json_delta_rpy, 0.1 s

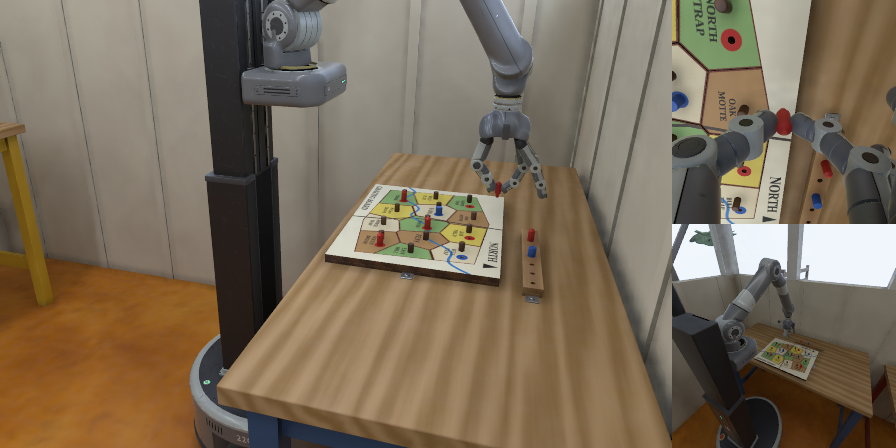R 601 -74 106, 2 0 -100, 100 5 2, 8, tips 0 -17 175, 30 95 176, 0 14 178, -30 95 177. Base. Camera 586 -1352 517, -27 88 -39, 96 29 1

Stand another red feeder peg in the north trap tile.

{"arm": {"position": {"x": -13.7, "y": 12.8, "z": -1.5}, "rotation": {"roll": -0.1, "pitch": -0.2, "yaw": 0.0}, "grip": 0.00}}
